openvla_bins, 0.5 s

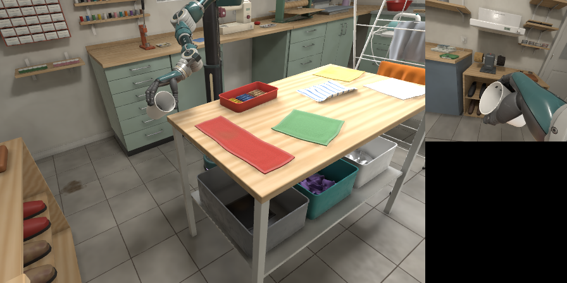R -182 -140 949, -7 99 -8, -90 -9 -42, 72, tips 15 3 126, 21 89 126, 4 91 126, -13 92 122, -27 90 109. Camera 1379, -6 -84 -54

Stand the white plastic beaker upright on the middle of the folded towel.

219 121 99 105 99 70 151 128 128 128 128 128 128 128 128 128 128 128 128 128 128 128
